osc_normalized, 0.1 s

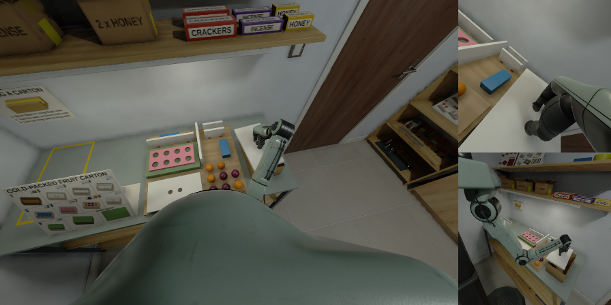R 565 -275 171, -4 0 -100, 99 11 -4, 11, tips 19 36 149, 21 77 150, 8 54 76, -14 51 68. Base. Head -12 57. Camera 98 -15 871, 53 -11 -84, -20 -98 0

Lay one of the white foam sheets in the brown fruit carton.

[0.011, -0.048, -0.039, 0.002, 0.003, -0.038, 1.00, 0.000, 0.000, 0.000, 0.000, 0.000, 0.000, 0.000, 0.000, 0.000, 0.000, 0.000, 0.000, 0.000, 0.000, 0.000, 0.000, 0.000]
